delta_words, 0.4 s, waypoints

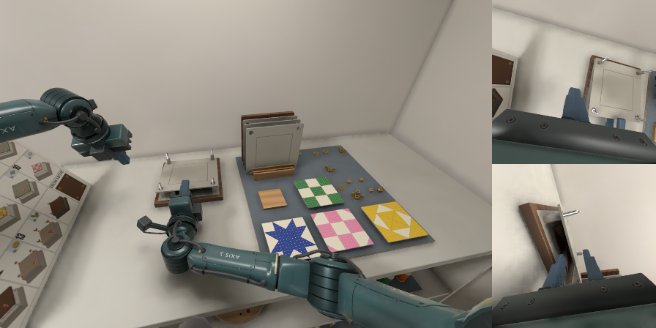R -170 440 446, -15 10 98, -1 -100 10, 34. L -334 356 479, 2 90 43, 99 -9 15, 0. Base. Head -12 38. Camera 494, 0 61 79, 100 0 0

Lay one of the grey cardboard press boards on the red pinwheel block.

R right 12 up 7 near 25 tipnear 2 cw 1 tipleft 2 close 34 L right 4 B500500500 E500500
